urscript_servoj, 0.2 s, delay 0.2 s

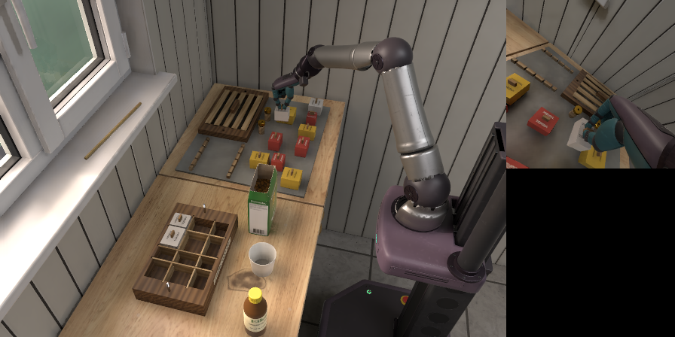R joints 46 39 -2 77 41 44 -72, 537 -383 136, 0 0 -100, 100 -2 0, 0, tips 15 38 124, 16 54 126, 6 44 63, -10 41 57, -22 41 52. Torso joints 681. Base. Camera 284 886 1052, 20 -70 -69, -96 -27 -1
servoj([0.8098, 0.6834, -0.0319, 1.3440, 0.7171, 0.7673, -1.2492])
rq_move(255)
set_thumb([0.015, 0.038, 0.124])
set_index([0.016, 0.054, 0.126])
set_middle([0.006, 0.044, 0.063])
set_ring([-0.010, 0.041, 0.057])
set_little([-0.022, 0.041, 0.052])
set_torso([0.681])
set_base([0.000, 0.000, 0.0000])

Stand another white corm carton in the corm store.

servoj([0.7781, 0.6457, -0.0408, 1.3619, 0.7020, 0.7696, -1.2085])
rq_move(253)
set_thumb([0.016, 0.049, 0.120])
set_index([0.018, 0.042, 0.121])
set_ring([-0.010, 0.044, 0.055])
set_little([-0.022, 0.042, 0.051])
